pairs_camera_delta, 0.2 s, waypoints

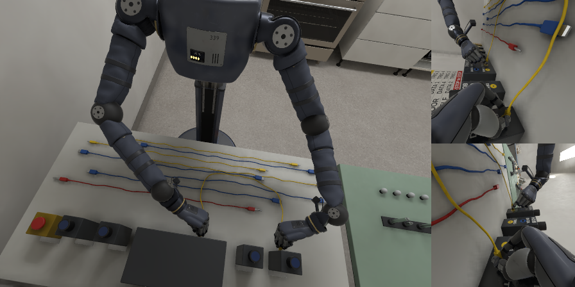R -58 326 742, 5 93 36, 100 -3 -6, 0, tips 25 40 123, 16 57 125, 7 45 63, -10 43 56, -22 41 51. L 238 369 740, -21 91 36, 97 25 -6, 0, tips 15 -40 123, 16 -58 125, 7 -45 63, -11 -43 56, -22 -42 51. Base. Camera 850, 7 -48 -87

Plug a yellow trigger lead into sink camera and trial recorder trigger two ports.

R: position x=-6 y=+9 z=-5 rotation rx=-0.2 ry=-0.4 rz=-1.0 grip=+1 thumb thumb_x=-4 thumb_y=+32 thumb_z=-18 index index_x=+8 index_y=-35 index_z=-21 middle middle_x=+0 middle_y=+0 middle_z=+0 ring ring_x=+0 ring_y=-1 ring_z=+0 little little_x=+1 little_y=+0 little_z=+0 | L: position x=-2 y=+6 z=-3 rotation rx=-0.3 ry=-0.1 rz=+0.0 grip=+1 thumb thumb_x=-2 thumb_y=-32 thumb_z=-17 index index_x=+7 index_y=+36 index_z=-21 middle middle_x=+0 middle_y=+0 middle_z=+0 ring ring_x=+1 ring_y=+0 ring_z=+0 little little_x=+0 little_y=+0 little_z=+1 | base forward=+0 left=+0 turn_left=+0.0
